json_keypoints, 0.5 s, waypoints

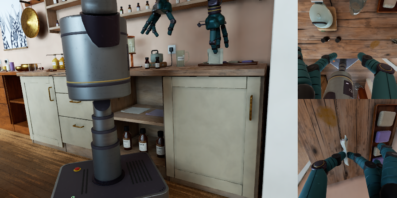R 815 104 1028, 18 16 -97, 74 63 24, 0, tips 0 -20 231, 37 124 232, 0 8 234, -37 125 232. L 523 380 1179, 0 0 -100, 70 -71 0, 80, tips 0 55 232, 37 -164 206, 0 -53 235, -37 -164 207. Camera -14 -1203 992, 24 95 -20, 97 -25 -5
{"right": {"points": [794.4, 84.4, 1144.3, 808.1, 97.9, 1025.5, 822.9, 110.4, 1030.3], "thumb": [0.0, -20.3, 231.0], "index": [36.8, 124.1, 232.3], "middle": [0.0, 7.9, 233.6], "ring": [-36.8, 124.8, 232.4]}, "left": {"points": [522.5, 380.3, 1298.5, 557.8, 344.9, 1178.6, 487.4, 415.8, 1178.5], "thumb": [0.0, 55.2, 231.9], "index": [36.8, -164.4, 206.4], "middle": [0.0, -53.1, 234.9], "ring": [-36.8, -164.2, 206.5]}}

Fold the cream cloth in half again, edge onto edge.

{"right": {"points": [756.5, 52.7, 1122.2, 779.2, 73.0, 1005.7, 793.6, 85.2, 1012.4], "thumb": [0.0, 6.6, 218.6], "index": [36.9, 124.2, 232.2], "middle": [0.0, -31.8, 210.1], "ring": [-36.9, 124.4, 232.5]}, "left": {"points": [522.6, 380.3, 1298.9, 557.7, 344.7, 1178.8, 487.4, 416.0, 1178.9], "thumb": [0.0, 55.6, 231.9], "middle": [0.0, -53.2, 234.9], "ring": [-36.9, -163.6, 206.6]}}
